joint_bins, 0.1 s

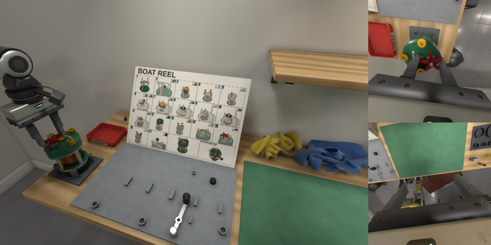R joints 131 64 -98 100 -66 115 -140, 370 -331 362, 0 0 -100, 0 -100 0, 110. L joints 113 77 -115 88 96 -88 -92, 419 473 153, 0 0 -100, -98 21 0, 46. Torso joints 417. Base. Head 13 36. Camera 125 19 481, 79 18 -58, 23 -97 0

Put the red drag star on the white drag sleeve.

128 128 128 128 128 128 128 255 126 130 131 130 127 128 87 83 128 128 128 128 128 128
